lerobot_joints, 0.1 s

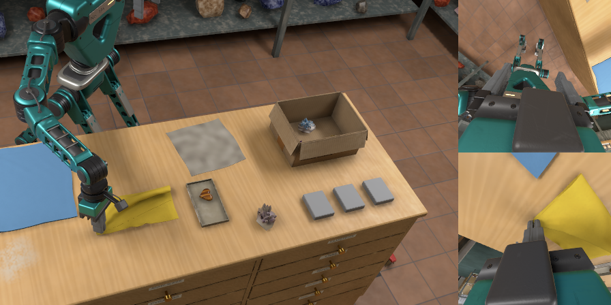R joints 92 65 -91 47 -94 81 -23, 497 -629 22, 13 -12 -98, -8 99 -13, 2. L joints 145 11 -93 89 -36 98 -99, 283 -21 316, 0 0 -100, 0 -100 0, 94. Torso joints 132. Camera 1009 -1305 1319, -18 64 -74, 90 42 14
{"right_j1.pos": 91.5, "right_j2.pos": 65.1, "right_j3.pos": -91.3, "right_j4.pos": 46.9, "right_j5.pos": -93.8, "right_j6.pos": 81.1, "right_j7.pos": -23.0, "right_grip.pos": 2, "left_j1.pos": 144.8, "left_j2.pos": 10.7, "left_j3.pos": -92.6, "left_j4.pos": 88.7, "left_j5.pos": -36.1, "left_j6.pos": 98.2, "left_j7.pos": -99.1, "left_grip.pos": 100, "t1.pos": 132.4}

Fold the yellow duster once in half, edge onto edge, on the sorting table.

{"right_j1.pos": 91.1, "right_j2.pos": 64.7, "right_j3.pos": -91.0, "right_j4.pos": 45.0, "right_j5.pos": -93.7, "right_j6.pos": 79.9, "right_j7.pos": -24.3, "right_grip.pos": 14, "left_j1.pos": 144.8, "left_j2.pos": 10.8, "left_j3.pos": -92.6, "left_j4.pos": 88.7, "left_j5.pos": -36.1, "left_j6.pos": 98.2, "left_j7.pos": -99.1, "left_grip.pos": 100, "t1.pos": 132.4}
